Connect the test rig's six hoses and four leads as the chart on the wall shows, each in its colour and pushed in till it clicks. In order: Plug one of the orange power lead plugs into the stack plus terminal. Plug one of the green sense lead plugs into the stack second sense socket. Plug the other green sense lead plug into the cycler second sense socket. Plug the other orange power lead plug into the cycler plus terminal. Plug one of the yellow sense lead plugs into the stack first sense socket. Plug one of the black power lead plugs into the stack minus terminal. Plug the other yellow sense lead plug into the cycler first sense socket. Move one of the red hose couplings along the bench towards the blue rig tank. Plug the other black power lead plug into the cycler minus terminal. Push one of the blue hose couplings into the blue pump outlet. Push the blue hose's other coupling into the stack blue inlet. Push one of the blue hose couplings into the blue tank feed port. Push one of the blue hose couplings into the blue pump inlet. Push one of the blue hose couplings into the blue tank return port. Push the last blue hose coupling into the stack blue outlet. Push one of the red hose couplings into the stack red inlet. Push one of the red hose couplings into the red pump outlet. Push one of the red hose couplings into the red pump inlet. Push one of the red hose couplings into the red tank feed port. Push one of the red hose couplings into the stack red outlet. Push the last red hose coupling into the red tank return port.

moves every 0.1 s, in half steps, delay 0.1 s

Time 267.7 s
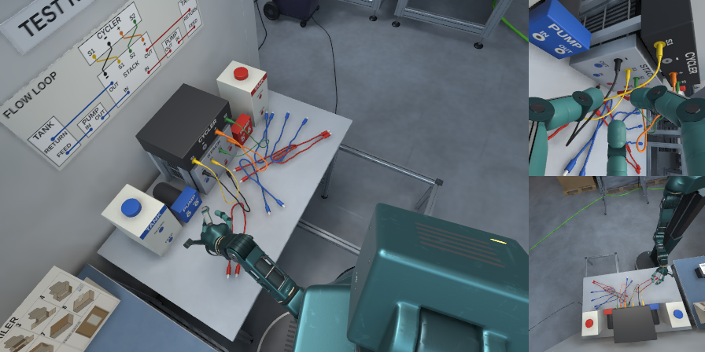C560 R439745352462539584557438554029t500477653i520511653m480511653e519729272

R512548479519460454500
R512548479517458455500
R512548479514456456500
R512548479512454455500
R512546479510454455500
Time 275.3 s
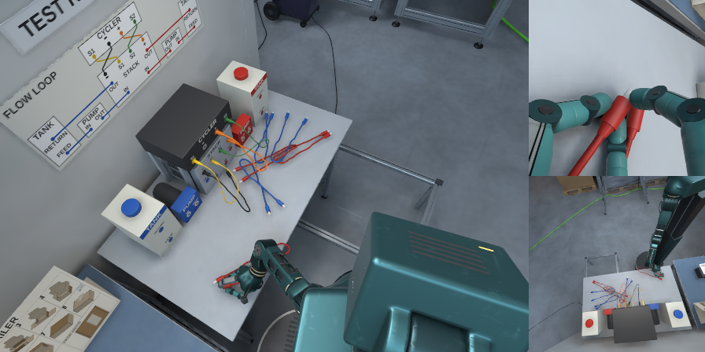C560 R445803307420558488458460581018t500485651i519511652m487508651e518733280

Rt500502499i498499499m502496499
R496500499t499504498i495497497m504494497
R480492497500504500500t499510495i486492493m511489493
R459482495500508500500t499515492i480488489m517486488
R443478492500514500500t499512494i485491492m513488491
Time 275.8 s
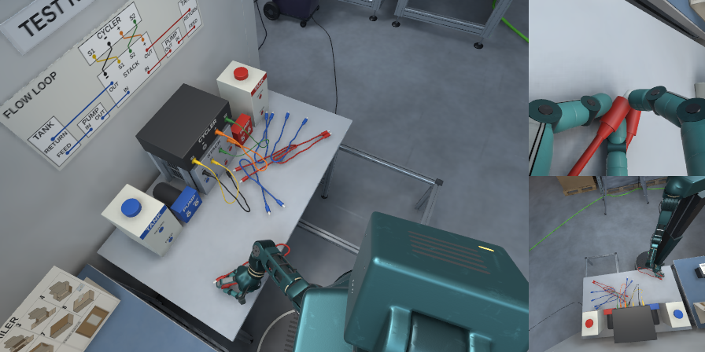C560 R443802307420559489460460582016t500486650i518510651m488507650e518733280

R433478492500520500500t499511494m512488491
R431482489500524500500t499512494i484491492m513488491
R429484491499528502500t499514492i482489489m516486488
R430488489499528502500t499516491i479488487m518485486
R429490491500530500500t499517490i478487486m519484485
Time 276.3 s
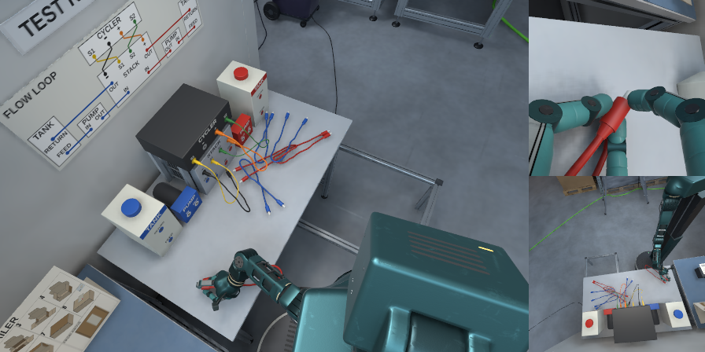C560 R425798305419559506477460589015t500487650i517510651m488507650e514733277

R429494497500530500500t499517491m518484486
R427494501500528500500t499517491i479487487m518484486
R428496505500526500500t499517490m518484486
R426498509500526500500t499517490m518484486
R429500514500524500500t499517490m518484486
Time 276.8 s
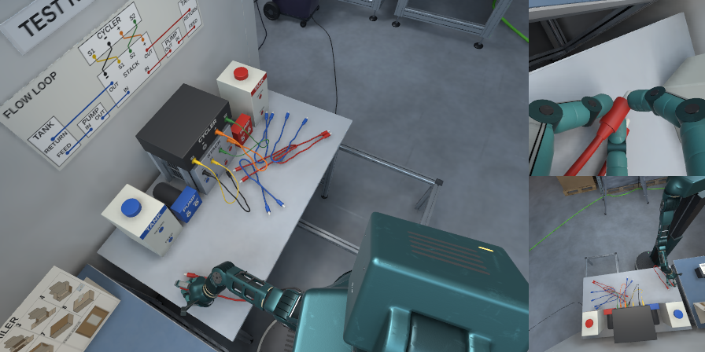C560 R406796305424559526501460592014t500487650i517510651m489507650e505730276

R431502515500522500500t499517490m518484486
R441502514500518500500t499517490m518484486
R455502513500514500500t499517490m518484486
R476500508500508500500t499517490m518484486
Rt499517490m518484486
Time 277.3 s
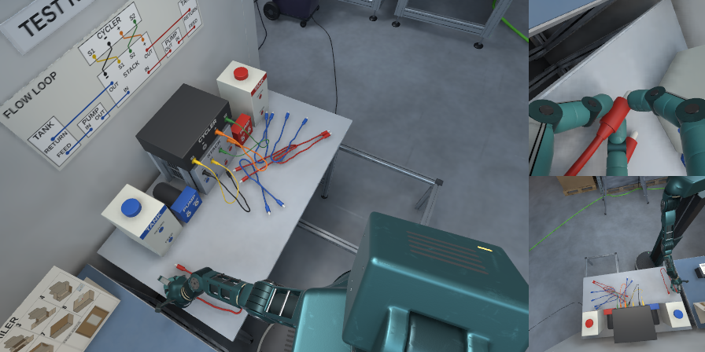C560 R391797309429559539516460590014t500487650i517510651m489507650e487721280

Rt499515492i482489490m515485489
Rt499511494i487492493m511487492
Rt499512494i487492493m511487492
Rt499512494i487492493m511487492
Rt499512494i487492493m511487492
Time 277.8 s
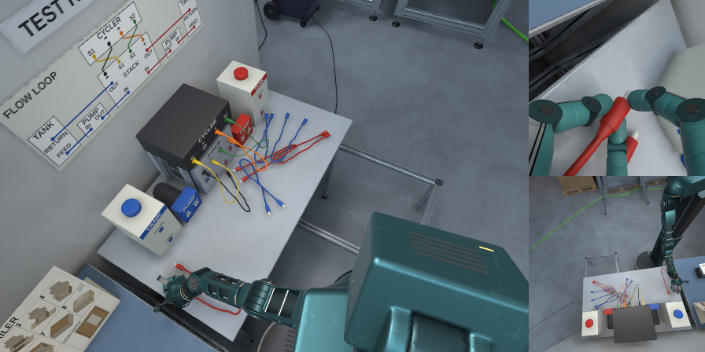C560 R390797309429559539517460590015t500487650i518510651m488507650e486720281

Rt499512494i487492493m511487492
Rt499512493i487492493m511487491
Rt499512493i487492493m511487491
Rt499512493m511487491
Rt499512494m511487492
Rt499512494m511487492
Rt499512494m511487492
Rt499513494i488492494m511486492
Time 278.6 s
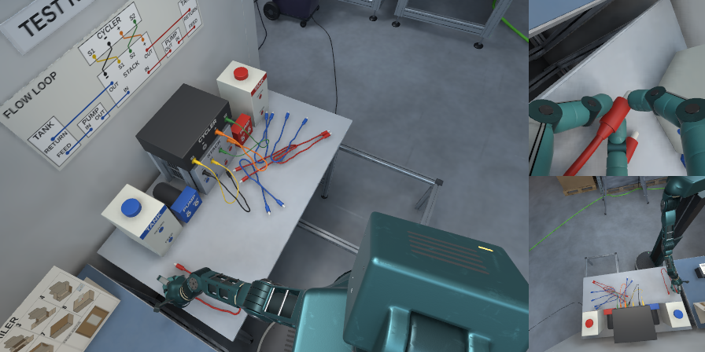C560 R390797309429559539516460590015t500487650i518510651m488507650e486720281

Rt499513494i488492494m511486492
Rt499513493m511486491
Rt499513493i488492493m511486491
Rt499513493m511486492
Rt499513493i488492494m511486492
Rt499513493i488492494m511486492
Rt499513493i488492494m511486492
Rt499513493i488492494m511486492
Rt499513493i488492494m511486491
Rt499513493i488492494m511486491
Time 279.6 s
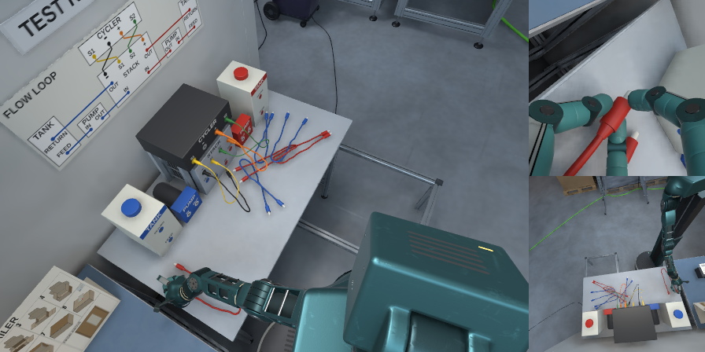C560 R390797309429559539516460590015t500487651i518510651m488507650e486720281

Rt499513493i488492494m511486491
Rt499513493i488492494m511486492
Rt499513493i488492494m511486492
Rt499513493i488492494m511485492
Rt499513493i488492494m511485491
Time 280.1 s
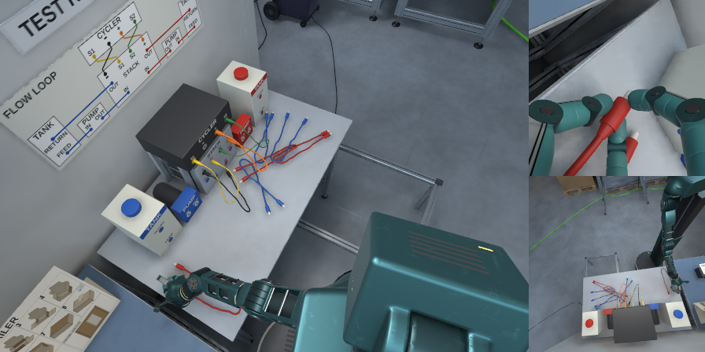C560 R390797309429559539516460590015t500487651i518510651m488507650e486720281

Rt499513492i488492494m511485491
Rt499513492i488493494m511485491
R501500498500504500500t499513493m511485491
R499502491500510500500t499513493m511485491
R499502485500516500500t499513493m511485491
R500500483500516500500t499513493m511485491
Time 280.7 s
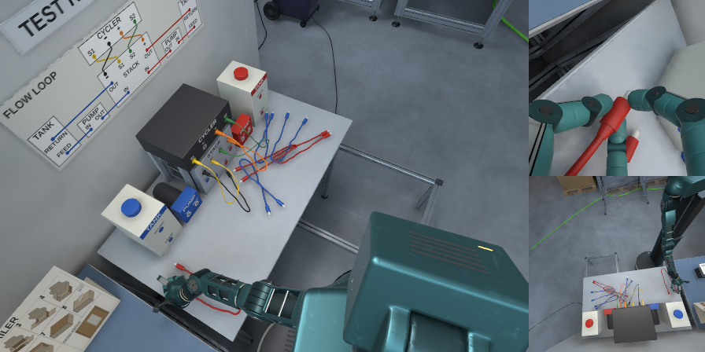C560 R390797308431559542519460589015t500487650i518510651m488507650e486721280

R500498487500512500500t499513493i489493494m511485491
R500500494500506500500t499513493i489493494m511485491
R500500500t499513493i489493494m511485491
Rt499513493i489493494m511485491
Rt499513493i489493494m511485491
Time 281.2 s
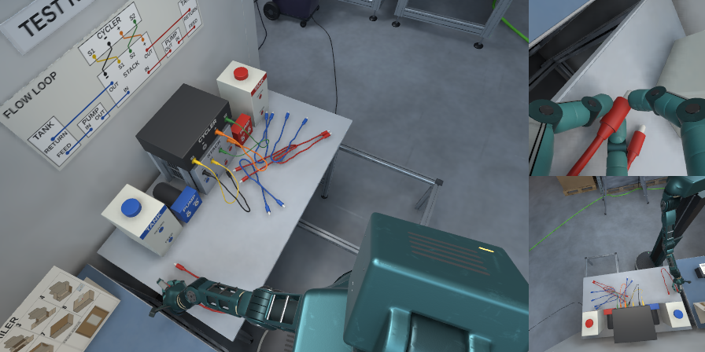C560 R391797306435559548527460587015t500487650i518510651m488507650e487722276

Rt499513493i489493494m511485491
Rt498513493i489493494m511485491
Rt498513493i489493494m511485491
R500504500t498513493i489493494m511485491
R500516500t498513493i489493495m511485491e500516500
R500528500t498513493i489493495m511485491e503532499
R501534498t498513493i489493495m511485491e505538498
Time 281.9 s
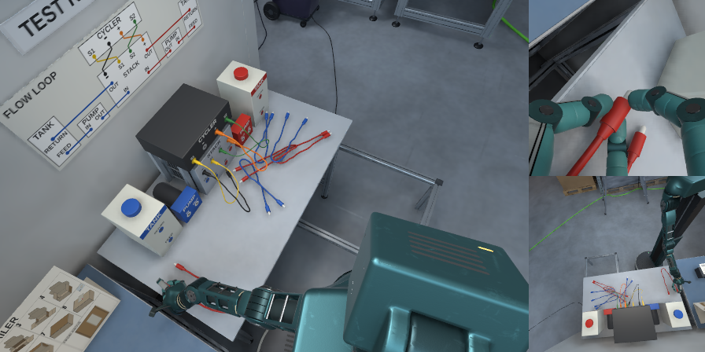C560 R390798306435559547527460587015t500487650i518510651m488507650e486723277

R500522500t498513493i489492494m511485491e503526499
Rt498513493i489492494m511485491
Rt498513493i489492494m511485491
Rt498513493i489492494m511485491
Rt498513493i489492494m511485491
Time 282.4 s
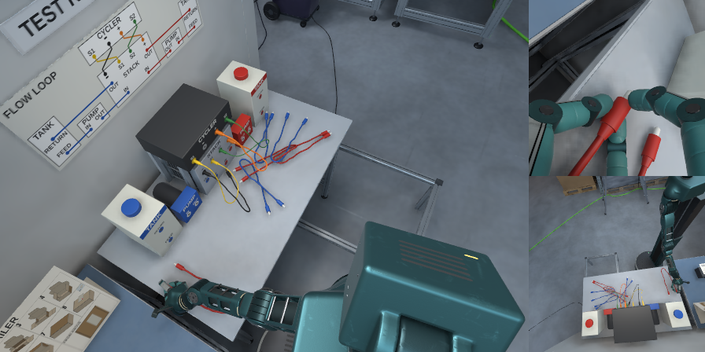C560 R390803306435559547527460587015t500487650i518510651m488507650e487728276

Rt498513493i489492494m511485491
Rt498518489i481488489m518482485
Rt498521487i478486486m521480482
R500498500t499512494i487492494m513489492
Rt500501500i499499500m501499500
Rt500499500i501501500m499501500
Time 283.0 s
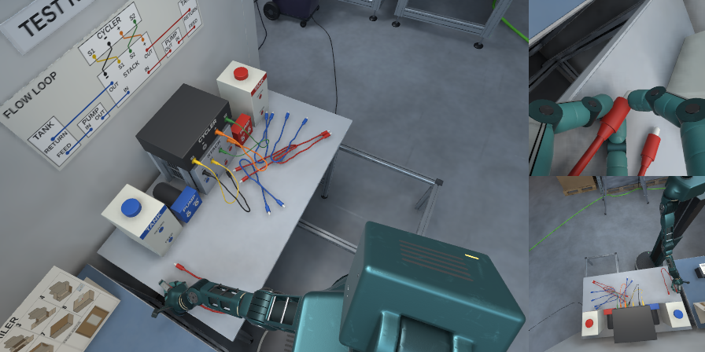C560 R390803306435559547527460587015t500487650i518510651m488507650e487728276

Rt500498500i502501500m499501500
Rt500498499i502501499m499501499
Rt500498500i502501500m498501500
Rt500489501i507504501m490506501
Rt500489501i507504501
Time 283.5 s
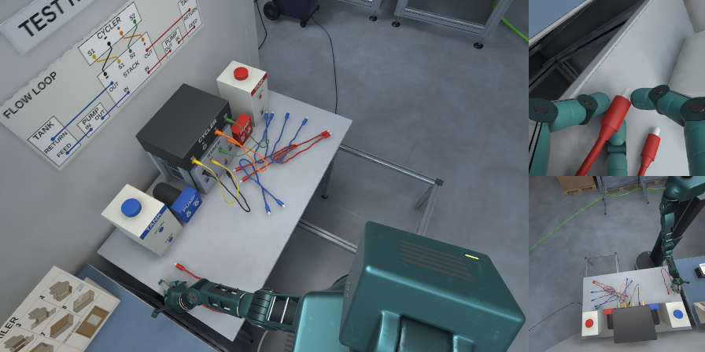C560 R390803306435559547527460587022t500483650i521512651m485509651e487728276

Rt500491501i505503501m492505501
Rt500492502i501500500m494504501
R501496498t500493502m494503501
R501478498t500493502m494503501
R501460498t500494502m497502501
